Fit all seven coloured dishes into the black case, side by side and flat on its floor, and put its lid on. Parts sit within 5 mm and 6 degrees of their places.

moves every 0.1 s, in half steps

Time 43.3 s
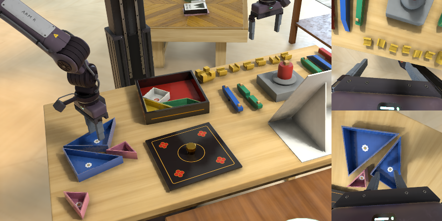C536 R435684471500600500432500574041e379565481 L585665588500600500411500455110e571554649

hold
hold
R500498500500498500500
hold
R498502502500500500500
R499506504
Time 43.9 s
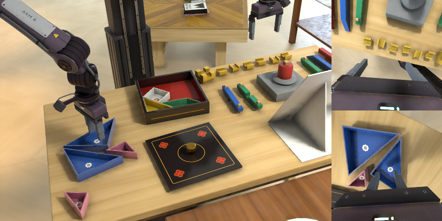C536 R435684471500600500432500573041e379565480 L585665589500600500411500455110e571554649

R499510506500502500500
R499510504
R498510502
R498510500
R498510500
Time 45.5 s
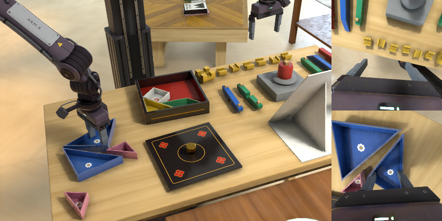C536 R435690471500600500432500574062e382569479 L585665589500600500411500455110e571554649

R498490502
R498476502
R503452504
R509430507500502500500
R525424518500506500500
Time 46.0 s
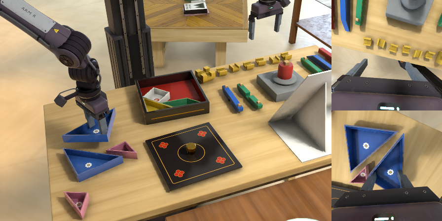C536 R437678472500600500433500575062e378565481 L584665588500600500411500455110e571554649

R544430533500510500500
R566448552500514500500
R579468570500518500500e569504464
R583486583500518502500
R583494591500520500500
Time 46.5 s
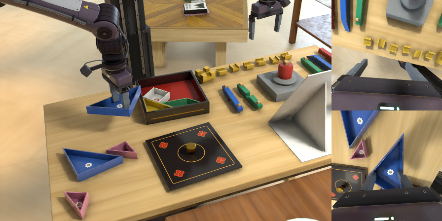C536 R457669490500600500445500584062e390565474 L585665589500600500411500455110e571554649

R578496598500522500500
R572494597500522500500e610532479
R570496600502520500500e618532490
R570500602502520500500e630526500
R566500602500522498500e646504511
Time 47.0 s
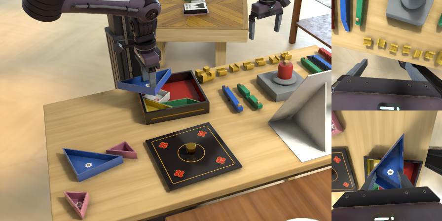C536 R477668517500600500463500593062e422574470 L585665589500600500411500455110e571554649

R560500599500520500500e642496522
R550506587500516500500e613506529
R537516571502514500500e587508534
R523528551502510500500e560514530
R514536532500506498500e537522524
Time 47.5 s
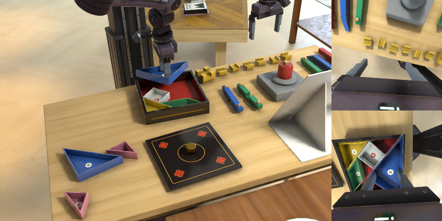C536 R489673537500600500476500597062e451575478 L585665589500600500411500455110e571554649

R505530517500504498500
R501516508
R499506504
hold
hold
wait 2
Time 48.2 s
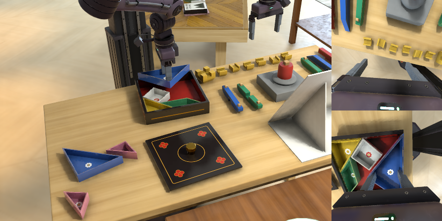C536 R489677538500600500477500597062e454579481 L585665589500600500411500455110e571554649

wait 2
R497500496
R497502492
R497502492
R497502496
R498504500
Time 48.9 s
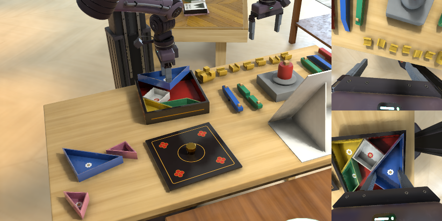C536 R489678537500600500477500597062e453579480 L585665589500600500411500455110e571554649

R498506502
R499508504
R498508502
R498508500
R498510498
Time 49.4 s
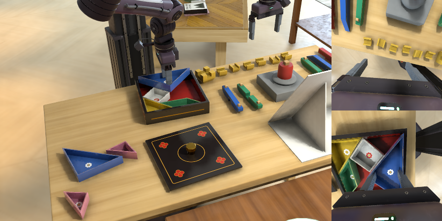C536 R489681537500600500477500597062e453580481 L585665589500600500411500455110e571554649

R496510499
R496510501
R496510503
R496510503
R496510501
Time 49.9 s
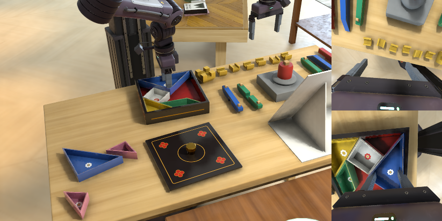C536 R489684537500600500477500597062e452582481 L585665589500600500411500455110e571554649

R496510501
R496510501
R496510503
R496508503
R498504502
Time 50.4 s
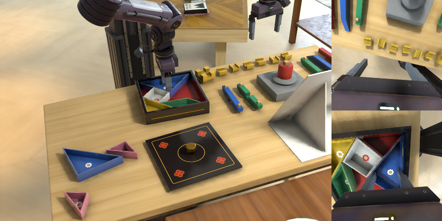C536 R489687537500600500477500597062e452584482 L585665589500600500411500455110e571554649

R498502500
hold
hold
R498502500500500500490
R498502500500500500490
R498502500500500500490
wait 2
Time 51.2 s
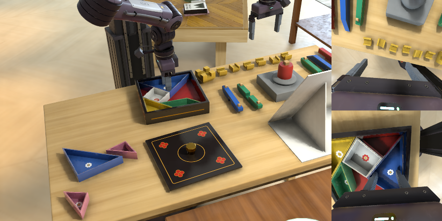C536 R489687537500600500477500597052e452584482 L585665589500600500411500455110e571554649

R498500500500500500494
hold
hold
R498496500
R498488500
R496472499
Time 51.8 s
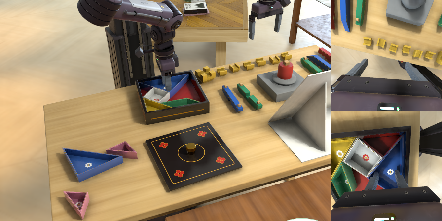C536 R489687537500600500477500597046e452583482 L585665589500600500411500455110e571554649

R492450491500496500500e498466486
R488438480500490500500e490452477
R479442459500482500500e470446469
R464456435500470500500e447442463
R456474412500460500500
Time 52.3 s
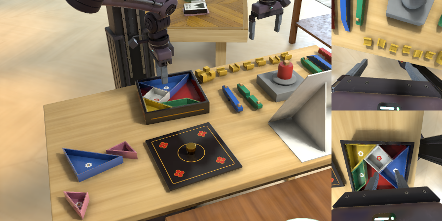C536 R485672528500600500463500593046e445571474 L585665589500600500411500455110e571554649

R450490397500454500460
R447498391500450500460
R447500391500448500460
R449500393500448500500e406472494
R451498393500448500460e399492501
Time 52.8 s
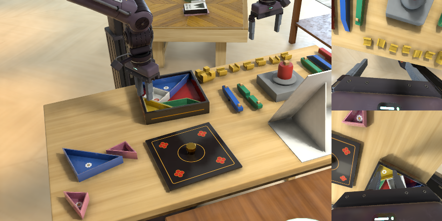C536 R472671501500600500428500570034e418559468 L585665588500600500411500455110e571554649

R451498391500450500500e408498508
R449502391498450500500e423504513
R447502393498448500500e430510516
R445500394500448500500
R447498393500448500500
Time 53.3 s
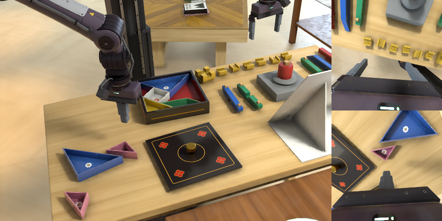C536 R457671468500600501403499524000e397559471 L585665589500600500411500455110e571554649

R451498391498448500500e475498508 Le504500497
R451498393498448498500
R447502395500450500500
R447502393500450500500
R449506395500448500500e521512494
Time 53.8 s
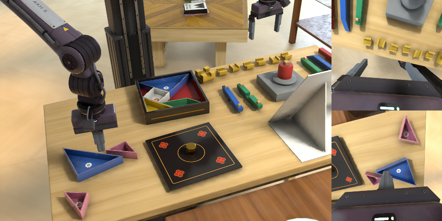C536 R444672438500600501403500476000e395558472 L585665589500600500411500455110e571554649

R450506401498452500500
R452512409498456500500
R462524421498462498500e545534488
R473536436498470500500e554548493
R480542457498480500500e550552497
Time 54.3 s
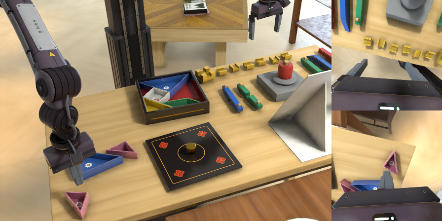C536 R433678415500600500419500441000e405565470 L584665589500600500411500455110e571554649

R488538476498488500500e541546501
R492526491500494500500
R498512498
hold
R496500503498500500500
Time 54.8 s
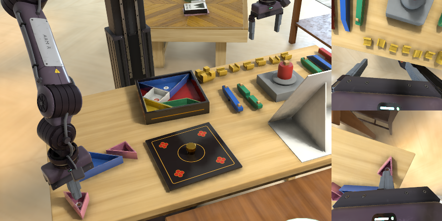C536 R431684411500600500423500436000e411572470 L585665589500600500411500455110e570554649

hold
hold
R498500502
R498504502
R499508504
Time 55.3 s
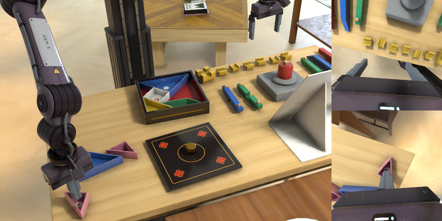C536 R431685411500600500423500436000e411572470 L585665589500600500411500455110e571554649

R497510505
R496510503
R498510502500498500500
R501510504
R500510502
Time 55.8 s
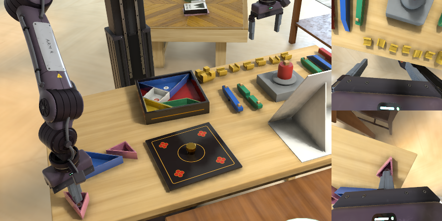C536 R431688411500600500424500435000e413575471 L585665589500600500411500455110e571554649

R498510502
R498508502500500500514
R498506502500500500513
R498504502
hold
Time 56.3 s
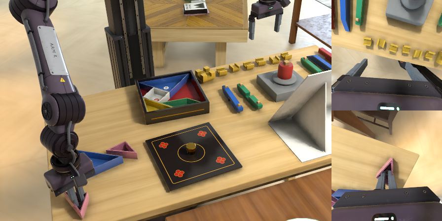C536 R431690411499600500424500435011e415577471 L585665589500600500411500455110e571554649

hold
hold
R498490502
R500476502
R501450506500502498500
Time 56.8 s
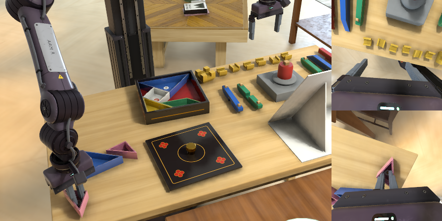C536 R432687411500600500424500435011e413575471 L585665588500600500411500455110e571554649

R502428514
R506422537500504500500
R517428564500506500500
R528448591500508500500
R537470607502512500500
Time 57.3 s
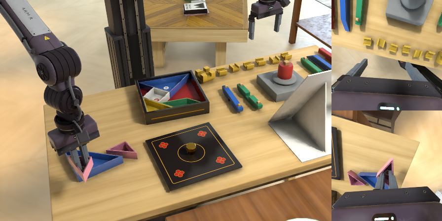C536 R436669427500600499420499440011e394560472 L584665589500600500411500455110e570554649

R539488617502514500500
R537496619502512500500
R533500620502512500500
R531500619500514500500e489504506
R536502616500514500500e502506500
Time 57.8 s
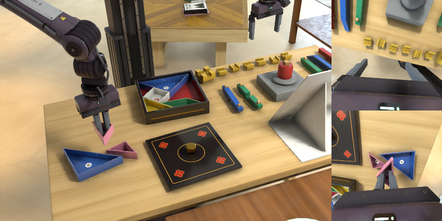C536 R446669460500600499413499451011e385560476 L585665589500600500411500455110e571554649

R544500614502512500500e517508491
R542498613502512500500
R536498612502512500500
R536498612502514500500
R538498613500514500500
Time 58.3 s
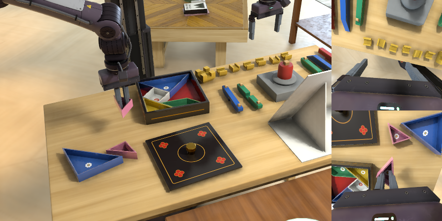C536 R457668490500600500407500462011e392565474 L585665589500600500411500455110e571554649

R536498616500512500500
R535496618500512500500
R532498614500514500500e593534488
R531504608500514500500
R527510595502510500500e598534505
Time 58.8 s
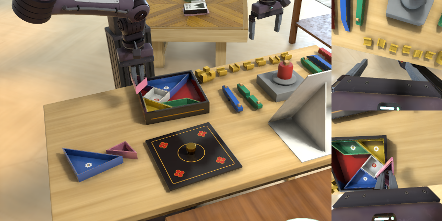C536 R467669521500600500404500473011e416575471 L585665589500600500411500455110e571554649

R520514580502508500500e593520508
R514526556500508500500e571520512
R508534535e541526513
R501528518
R497516507
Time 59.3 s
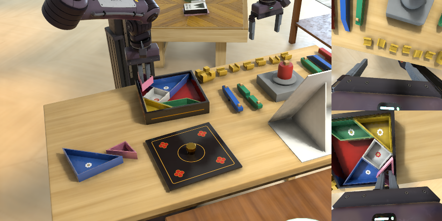C536 R470675532499600500403499477011e432581474 L585665589500600500411500455110e571554649

R498506500
hold
hold
hold
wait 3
R496502501
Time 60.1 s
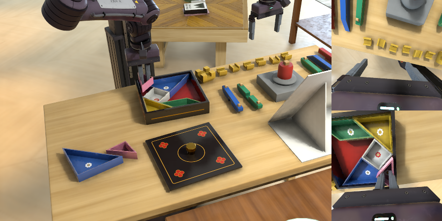C536 R470676532500600500403500477011e432582474 L585665589500600500411500455110e571554649

R496506499
R495508497
R498508498
R496506499
R494506499
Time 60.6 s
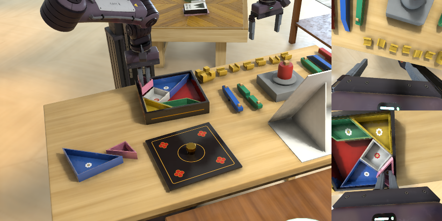C536 R470679532500600500403500477011e431582474 L585665589500600500411500455110e571554649

R494508499
R494510501
R496512501
R496512501
R496512501
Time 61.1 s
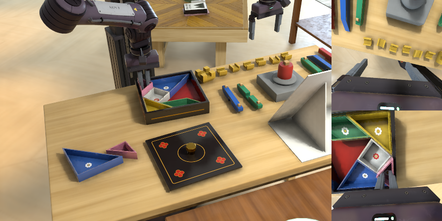C536 R469682532500600500403500477011e430584474 L585665589500600500411500455110e571554649

R496512501
R496510501
R496510501
R496512501
R496512501
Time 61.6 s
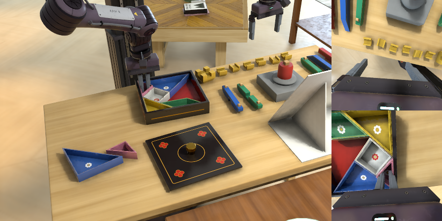C536 R469685532500600500403500477011e430585475 L585665589500600500411500455110e571554649

R496510499
R496510501
R496510501
R498508500
hold
hold
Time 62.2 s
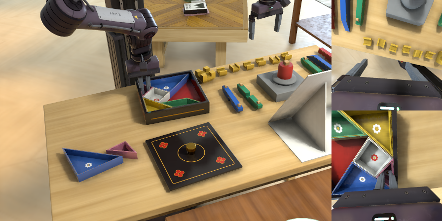C536 R469687532500600500403500477011e430586476 L585665589500600500411500455110e571554648

R498502500500502498495
R498502500500502498495
R498502500500502500495
hold
hold
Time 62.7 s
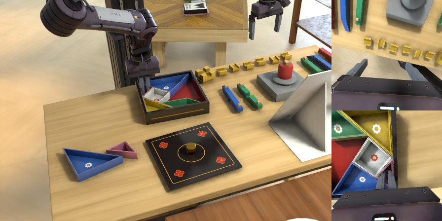C536 R469687532500600500403500477007e430587476 L585665589500600500411500455110e571554648

R498502500500500500495
R498496500
R498488500
R497474496
R497454492500498498500
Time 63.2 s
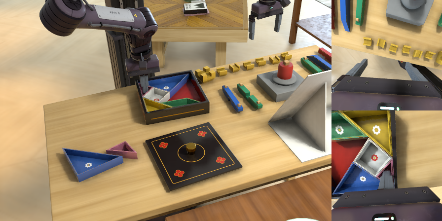C536 R469685531500600500403500478000e429585475 L585665589500600500411500455110e571554649

R491438483500494500500
R484440464500488500500
R472456442500480500500
R460478422500470500500e418438482
R453494407500464500540
